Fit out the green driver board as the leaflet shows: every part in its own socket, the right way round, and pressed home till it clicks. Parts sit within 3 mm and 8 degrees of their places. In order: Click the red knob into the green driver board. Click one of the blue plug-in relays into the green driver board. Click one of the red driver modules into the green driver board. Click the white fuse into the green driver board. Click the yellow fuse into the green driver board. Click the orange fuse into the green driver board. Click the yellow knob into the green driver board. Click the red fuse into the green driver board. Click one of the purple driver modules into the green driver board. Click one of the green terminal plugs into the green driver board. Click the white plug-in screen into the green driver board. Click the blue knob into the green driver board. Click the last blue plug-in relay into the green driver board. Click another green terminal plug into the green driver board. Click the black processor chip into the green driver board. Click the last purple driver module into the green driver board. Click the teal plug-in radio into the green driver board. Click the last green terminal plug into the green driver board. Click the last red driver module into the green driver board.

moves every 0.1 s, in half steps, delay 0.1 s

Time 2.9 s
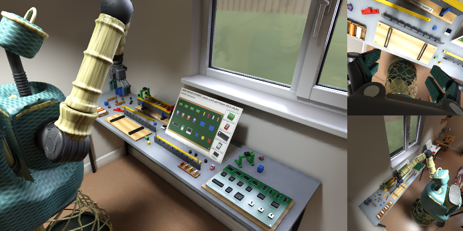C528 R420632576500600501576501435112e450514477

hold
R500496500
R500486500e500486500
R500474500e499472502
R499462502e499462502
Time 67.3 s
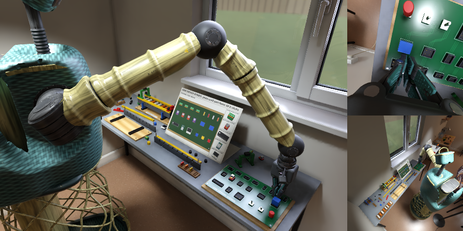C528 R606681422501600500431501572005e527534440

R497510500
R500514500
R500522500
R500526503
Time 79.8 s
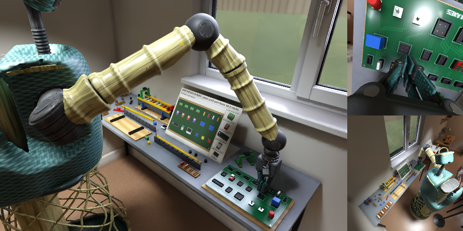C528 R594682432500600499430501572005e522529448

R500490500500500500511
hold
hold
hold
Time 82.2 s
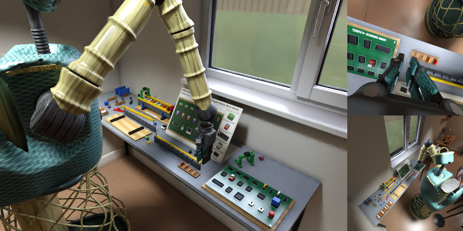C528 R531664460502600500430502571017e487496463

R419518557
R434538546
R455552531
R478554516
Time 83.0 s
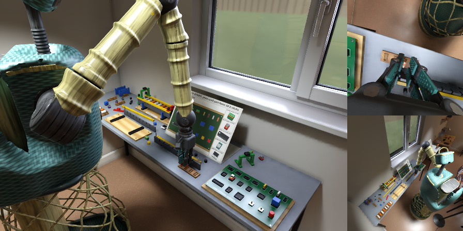C528 R514679472501600500431501572017e490503470

R500506500500502500500
hold
hold
hold
R498512499
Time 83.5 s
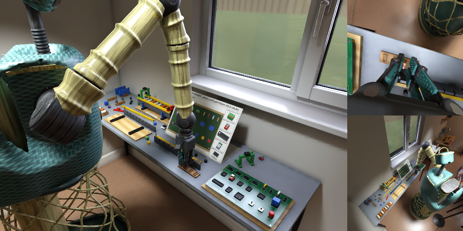C528 R514681472501600500431501573017e492505470

R498524499
R500528500
R502522501
R500514500
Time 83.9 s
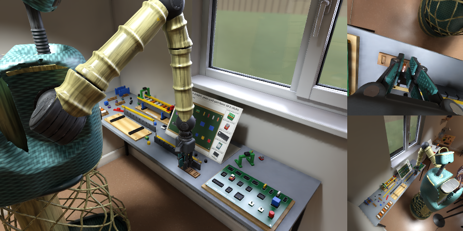C528 R514685472501600500431501573017e496508469

hold
R500502500
R500500500500500500483
hold
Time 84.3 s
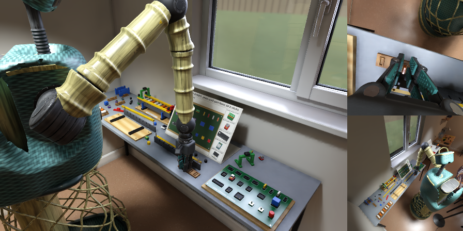C528 R514687472501600500431501573017e498510469

hold
hold
hold
hold
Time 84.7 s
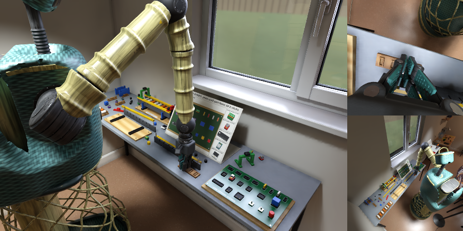C528 R514687472501600500431501572005e497510469

R500476500
R500448500
R504420498e430434504
R510406493e418428500
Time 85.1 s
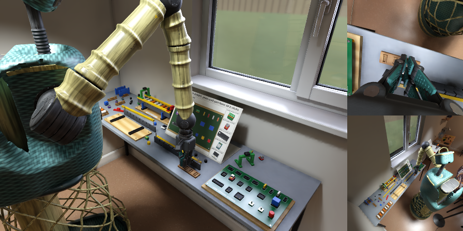C528 R514679472501600500431501573005e493505469

R536416477e438444494
R565436461e469466485
R584464450500502503500e506490478
R591484443
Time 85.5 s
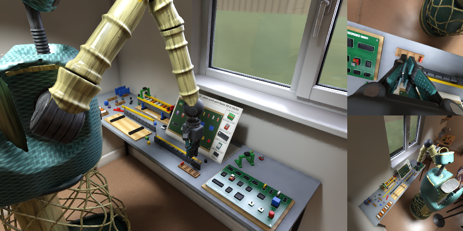C528 R524663466501600500431500573005e481493467

R593496444
R593504444500502497500
R591506443
R591506443
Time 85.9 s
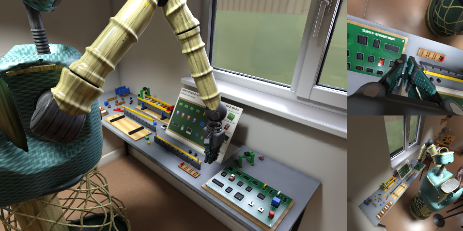C528 R544662453500600501432499574005e490496460

R593506444
R593506447
R596502449
R597498452500498497500e545532466
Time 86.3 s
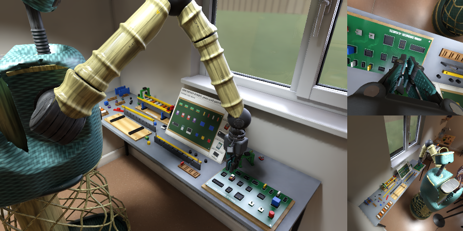C528 R564663441500600501432500574005e500503453

R597496452e543532465
R595494451e542534466
R594492452500498500500
R595492451
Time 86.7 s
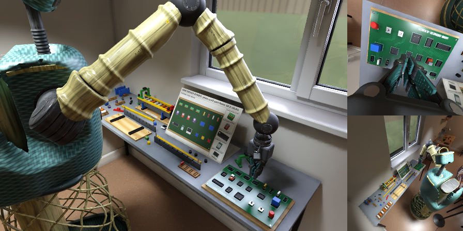C528 R586662430500600501432500573005e510510446

R594502449
R590514451
R571534460500500497500
R552550473
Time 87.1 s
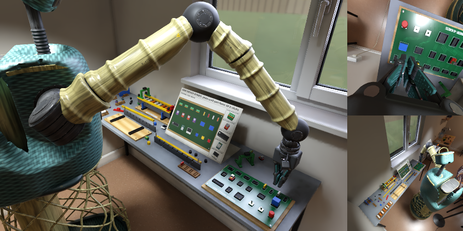C528 R606664419500600501431499572005e520521439

R528552486
R511546495
R500536500
R496526502
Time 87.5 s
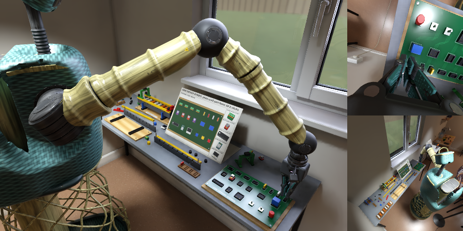C528 R611675416501600500431500572005e527532435

R498514503
R499508502
hold
R499500502
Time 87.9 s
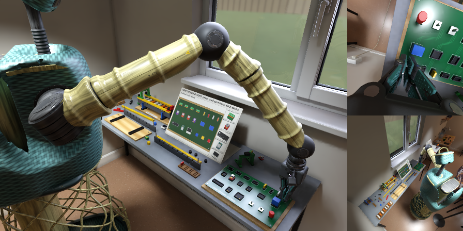C528 R611678416501600501431500572005e528535435

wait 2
R499512502
R500522503
R502518501
R504506498
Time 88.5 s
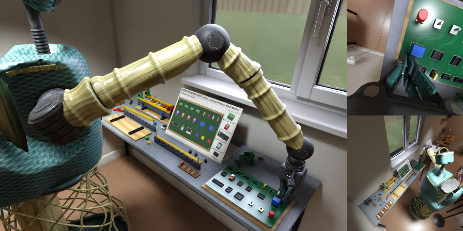C528 R611680417501600500431500572005e529537435

R502504501
R498504506
R496506505
R496506502500498500500
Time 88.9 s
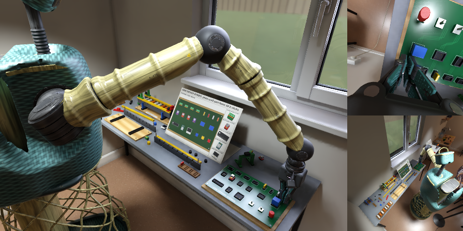C528 R611681417501600500431501573005e529537435

R498510499
R500514497
R500520500
R500520503
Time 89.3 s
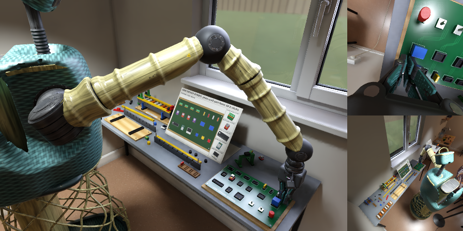C528 R611682417502600500430501572005e529538435

R500520503
hold
hold
R500506503
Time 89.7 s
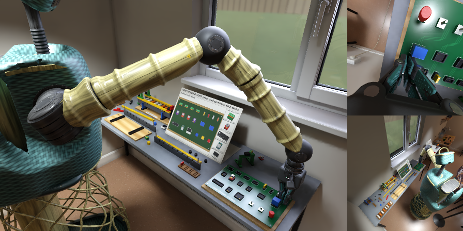C528 R611682417502600501430501572005e530538435

R500494503
R500490503
hold
R500490500
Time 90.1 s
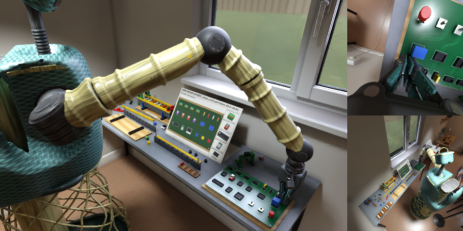C528 R611682417501600500431500572005e529538436

hold
R500490500501500498511
hold
R499492502
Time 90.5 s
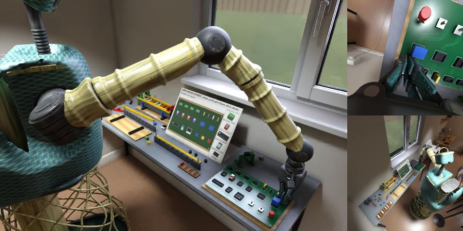C528 R611682417501600500430500572007e529537435

hold
hold
hold
hold
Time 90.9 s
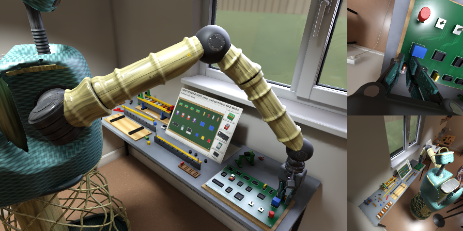C528 R611681417501600501431501572017e529537435

R499474502
R499456502e488468496
R499464502e492468474
R498488499e501482451
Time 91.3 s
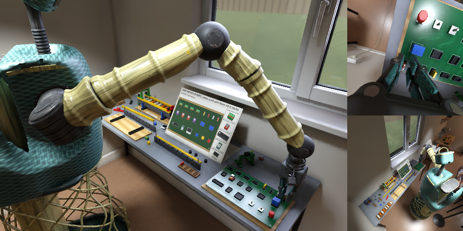C528 R611676417502600501431501572017e527533435

R502500501e505488442
Re505490442
Re505492439
R499496502e505494439
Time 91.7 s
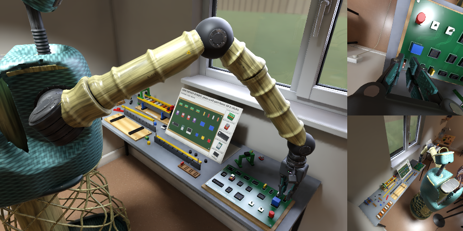C528 R611675417501600500431500572017e528530424

Re505496439
R501500498e503500438
Re502502440
Re502504440
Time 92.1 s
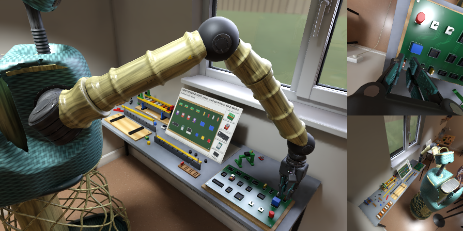C528 R611675417501600500431501572017e529529411

R499496502e502506440
R489478509500494500513e491488451
R470446525500482500500e474452474
R447432543500470500500e465432494
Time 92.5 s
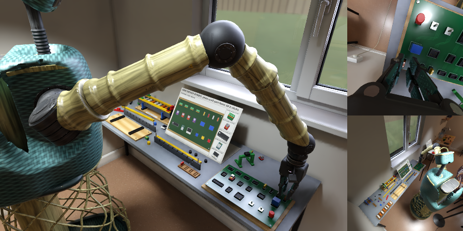C528 R610674417501600500429500571019e529529399

R427448556500460500500e464436506
R417474563499454502500e469450512
R415490566499450502500e474460516
R415498566500450500500e480468517
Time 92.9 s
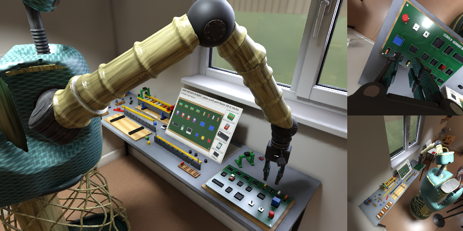C528 R596663428502600500412501548030e521515399

R413500568500450500500e483472520
R414500571499450502500e485476524
R415504569499450502500
R415504572500450503500
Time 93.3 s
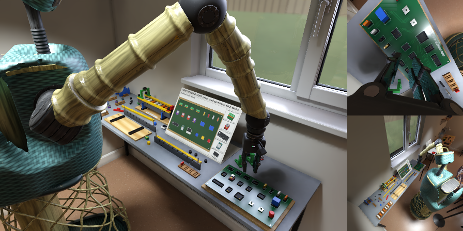C528 R577663443502600500401502512030e517508405

R415500572500450503500e485484531
R415500569500450500500e486486532
R417500570500450500500
R418498572500450503500
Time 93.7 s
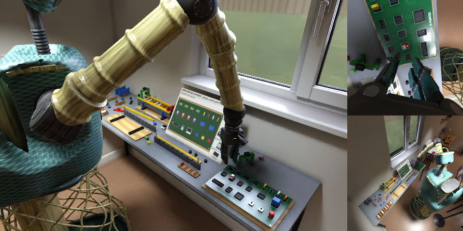C528 R559663459502600500404502474030e513504413

R420498573500450503500e489492539
R420498573500448500500e488494541
R420498573500448500500
R418498572502448501500
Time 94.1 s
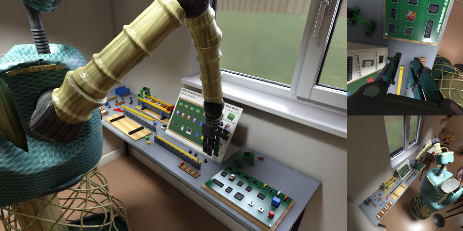C528 R541663475501600500421501439030e510501423

R418498572500450503500
R417498570499450502500e487498545
R415498569500450500500e487500545
R412498567502448501500e485500548
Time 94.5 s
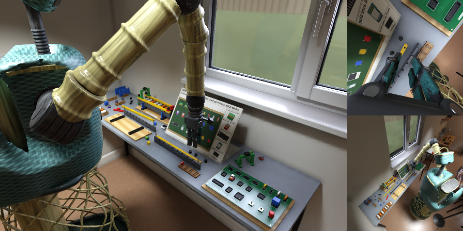C528 R523663490501600500450500413030e506500435

R411498564502450501500e482500549
R413498562502450501500
R409500560499450502500
R410500559499452502500e481506550
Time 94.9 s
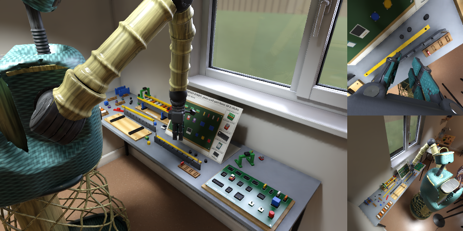C528 R504662505501600501487501401030e501500446

R408500559502452501500e483508547
R408502559502452501500e487514548
R409508557502452501500e494524550
R413522555499454502500e494534560
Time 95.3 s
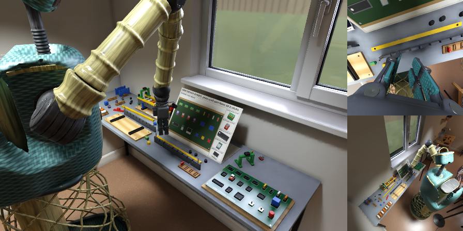C528 R483663518501600500524500403030e496501459

R415540552499456502500e485540575
R433556541502466501500e480544579
R461568523502480501500e489550569
R484562508502490501500e507550545
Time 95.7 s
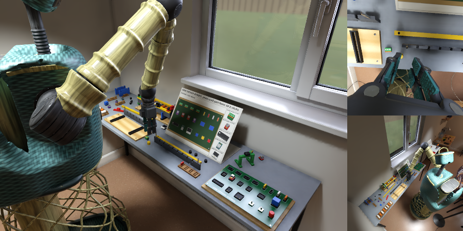C528 R466671528501600500553499415030e493510474

R496544502e517542520
R500524500e514526508
Re506510502
hold
